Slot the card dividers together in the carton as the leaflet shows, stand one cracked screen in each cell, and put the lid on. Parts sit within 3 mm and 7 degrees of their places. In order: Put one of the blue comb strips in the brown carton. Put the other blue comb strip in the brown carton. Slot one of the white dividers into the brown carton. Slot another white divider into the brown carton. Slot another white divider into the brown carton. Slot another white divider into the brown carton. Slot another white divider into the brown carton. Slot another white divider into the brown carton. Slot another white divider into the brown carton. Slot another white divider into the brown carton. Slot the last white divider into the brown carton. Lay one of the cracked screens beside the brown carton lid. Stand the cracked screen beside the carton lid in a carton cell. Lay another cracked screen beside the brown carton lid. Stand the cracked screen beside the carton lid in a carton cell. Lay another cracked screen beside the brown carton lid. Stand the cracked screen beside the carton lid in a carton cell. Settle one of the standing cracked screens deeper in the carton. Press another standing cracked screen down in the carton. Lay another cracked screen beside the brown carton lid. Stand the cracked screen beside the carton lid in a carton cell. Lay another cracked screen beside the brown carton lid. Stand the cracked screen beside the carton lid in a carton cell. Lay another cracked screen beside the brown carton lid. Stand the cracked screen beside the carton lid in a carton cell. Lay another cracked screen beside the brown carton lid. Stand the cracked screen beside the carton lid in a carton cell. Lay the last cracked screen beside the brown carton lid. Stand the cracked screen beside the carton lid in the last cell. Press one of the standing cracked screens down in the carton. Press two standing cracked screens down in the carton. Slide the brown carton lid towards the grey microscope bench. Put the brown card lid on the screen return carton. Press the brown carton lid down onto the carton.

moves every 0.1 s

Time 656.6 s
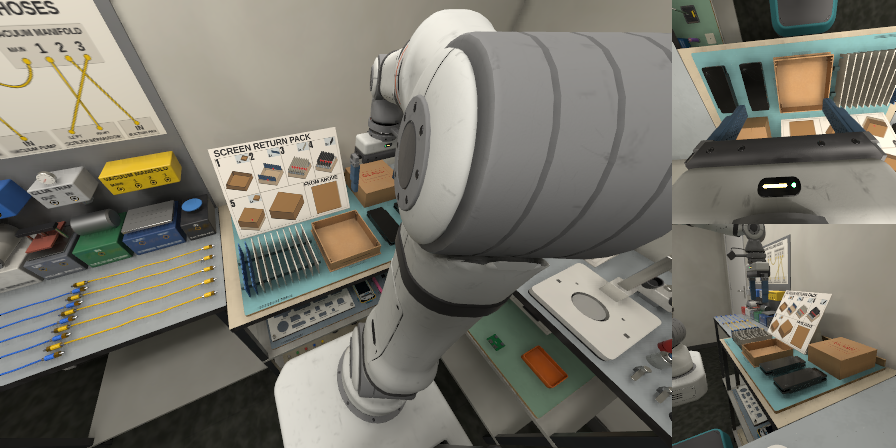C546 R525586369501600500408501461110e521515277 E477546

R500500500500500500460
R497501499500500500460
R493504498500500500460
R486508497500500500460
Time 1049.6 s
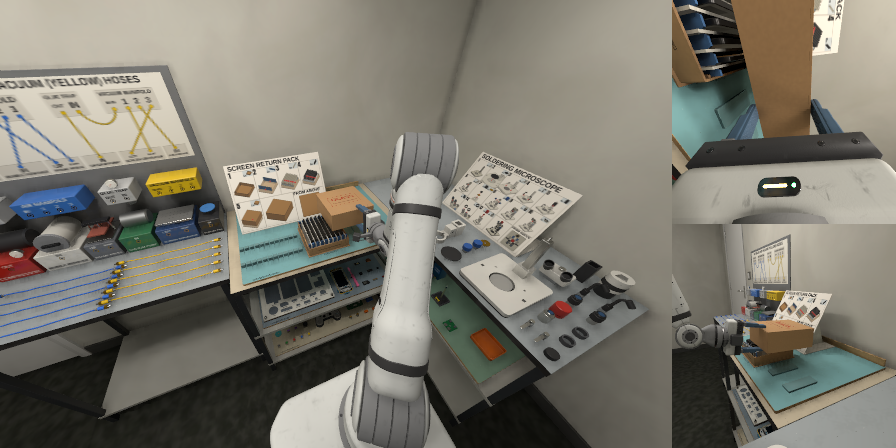C540 R521638430461521590492402519074e536541340 E478540

R474501485500500500500
R475500485500501500505
R475500486
R476500487
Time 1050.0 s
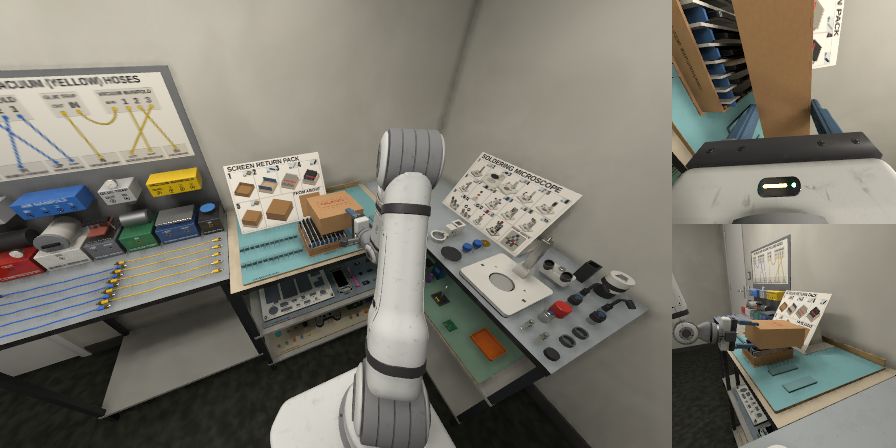C540 R510638423462521590493402520073e529539338 E478540

R479501489
R482500491
R484499491
R485499492
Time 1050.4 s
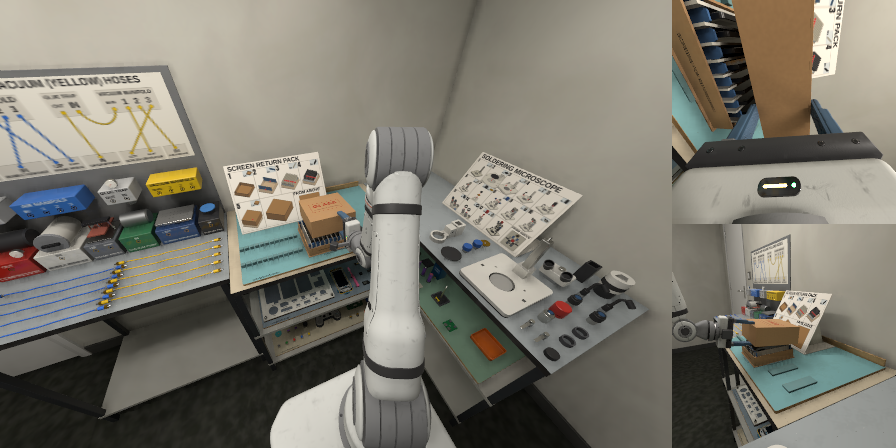C540 R502638419462521590493402520073e524538337 E478540

R488500493
R491500495
R493499496
R494499497
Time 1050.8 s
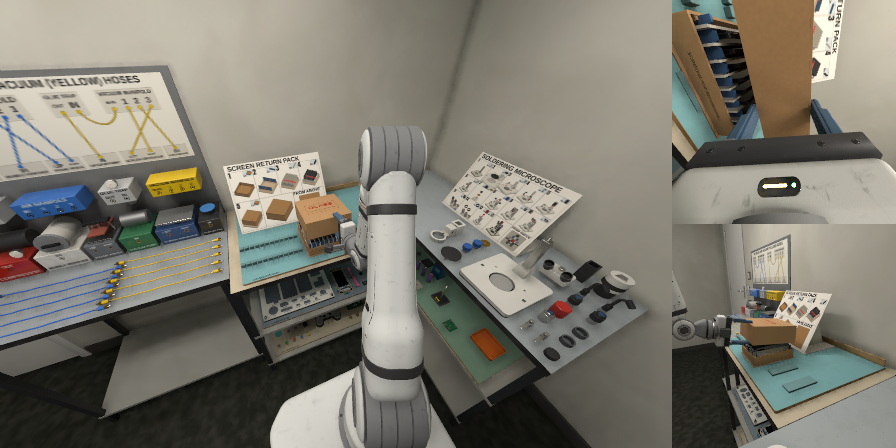C540 R499638417462521590493402520073e522537337 E478540

hold
hold
hold
hold
R500502500
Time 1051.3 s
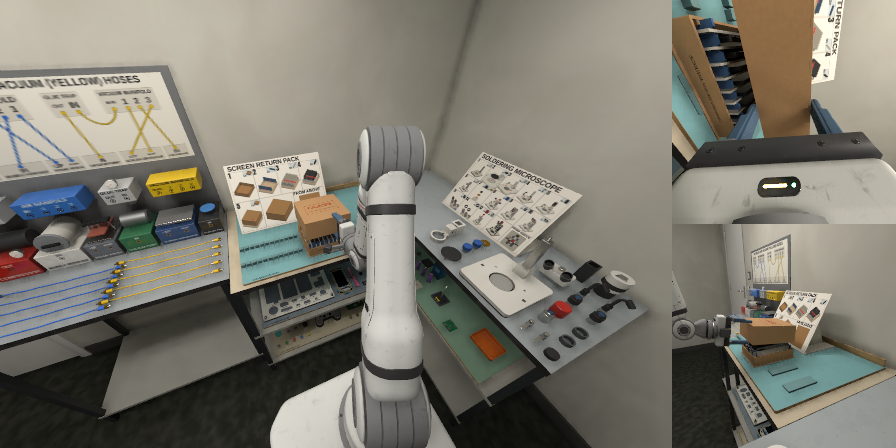C540 R498638417462521590493402520073e521537337 E478540

R500504501500500499500
R499505502499500499500
R499505502499500499500
R499506501499500499500
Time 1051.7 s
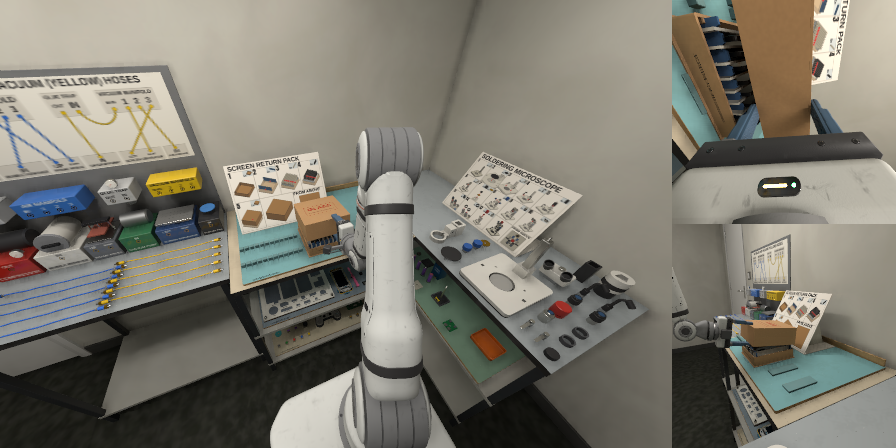C540 R498640417463522590491403521073e521538338 E478540

R499506501499500499500
R499505501499500499500
R500504501499499499500
R500503501
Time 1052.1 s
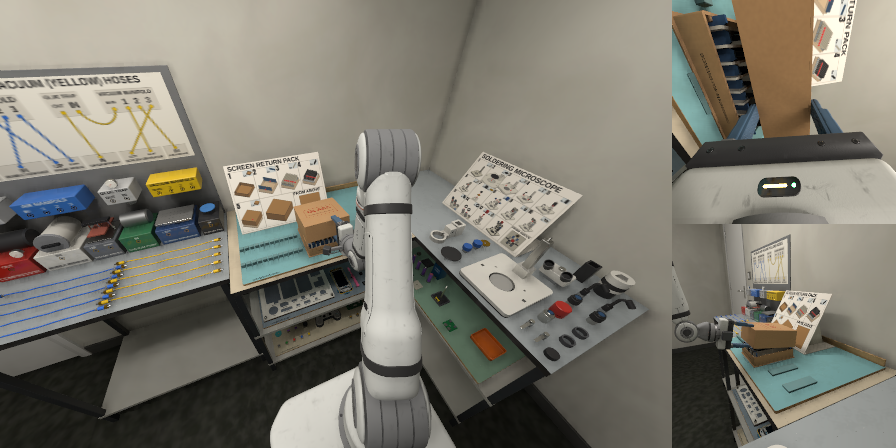C540 R498643418462525589489403522073e520539339 E478540

R500501500500500500500
hold
hold
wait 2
R500500500
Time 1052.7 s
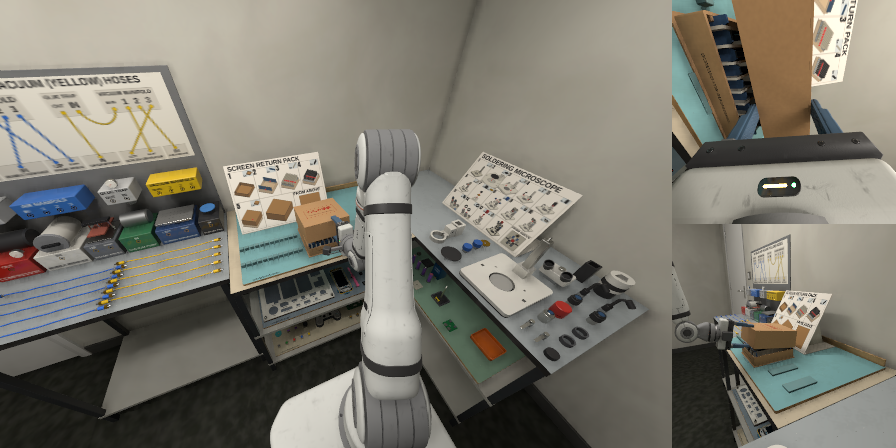C540 R497643418463525589489403522073e520540339 E478540

R500501500
R500502500
R500502500
R500502499
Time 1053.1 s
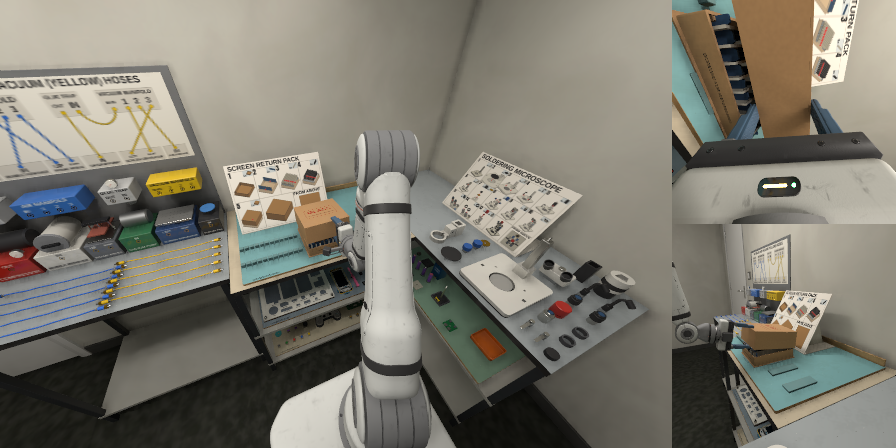C540 R497644418463525589489403522073e520540340 E478540

hold
R501501499
R501502499
R501502499500501501500
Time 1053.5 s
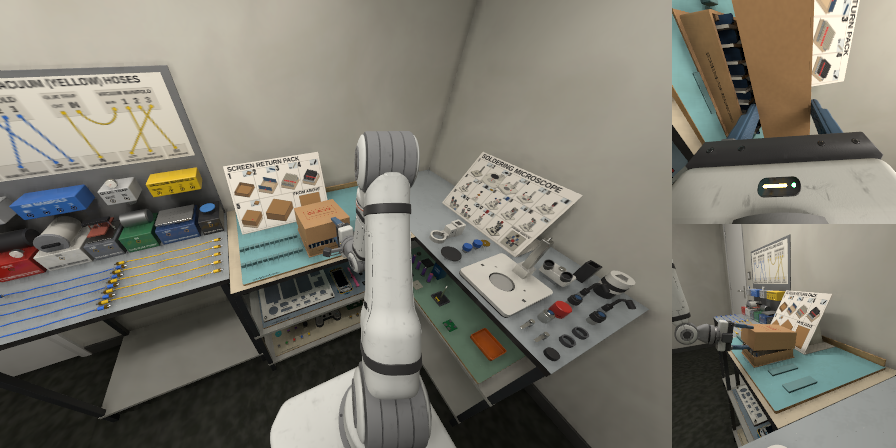C540 R498645417463525589490403522073e520541341 E478540

R500502500
R500502500499500501500
R501502500
R501501500500500501500
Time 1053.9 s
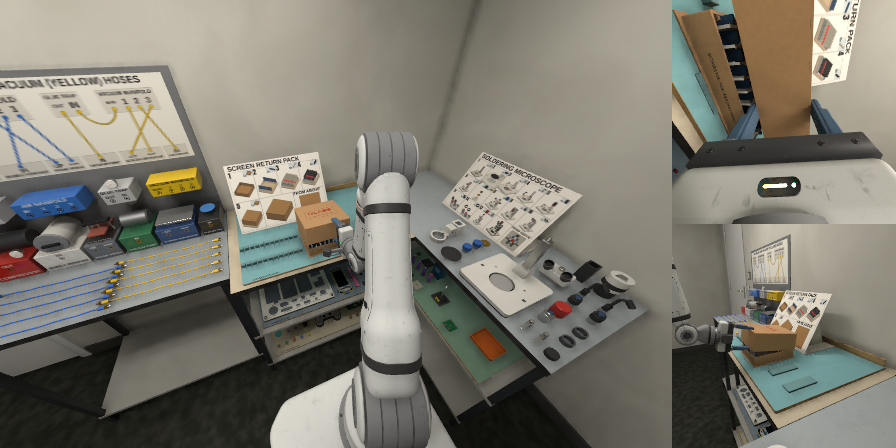C540 R498645418463525589491403523073e521541341 E478540

hold
hold
R500501499
R500501499499500500500
R500501499
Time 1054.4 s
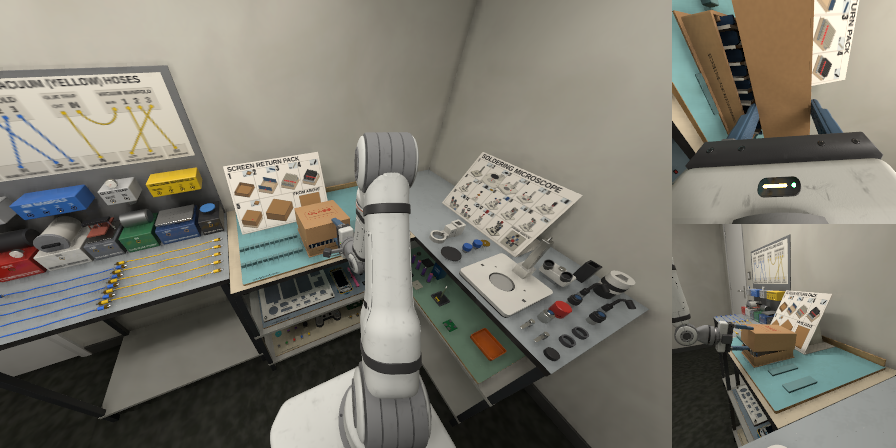C540 R498645417463524589491403523073e521541341 E478540

R500501499499500499500
R500501498
hold
R500502498498500500500
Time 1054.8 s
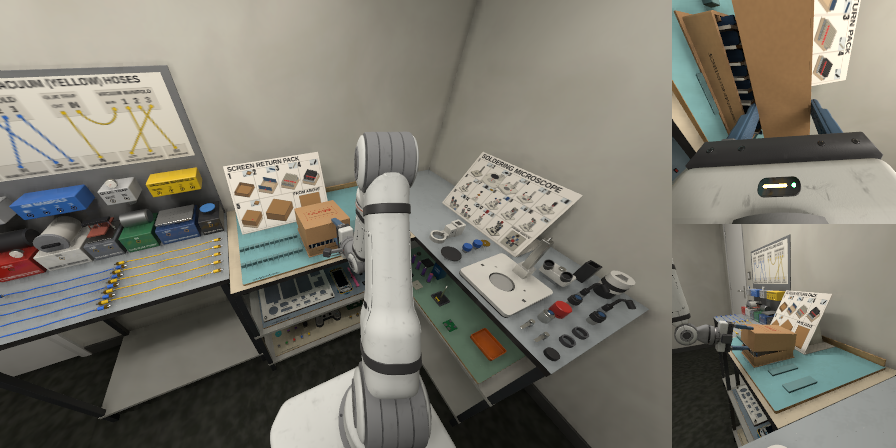C540 R498645417463525589491403523073e520541341 E478540

hold
R500501498499500500500
hold
hold
R500502498499500500508
R501502498
R501502497
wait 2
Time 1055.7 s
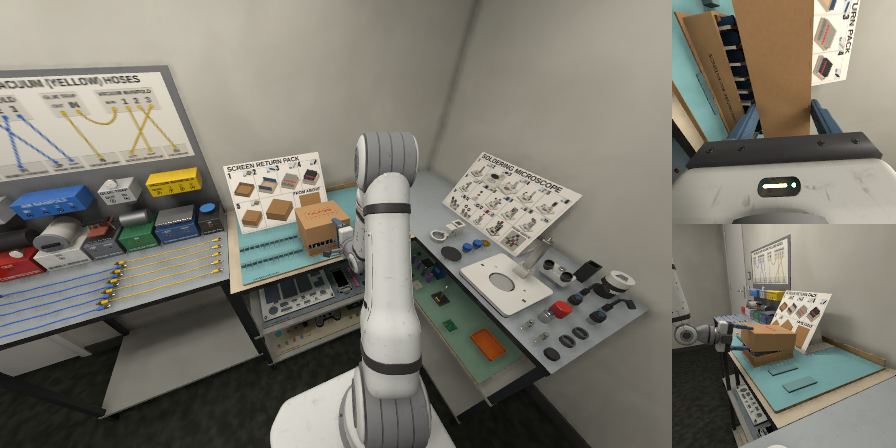C540 R498645417463525589491403523073e521541341 E478540

R501502496
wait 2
R501502497498500499500
hold
R501502497497500499500
R501503497
R501503497496500499500
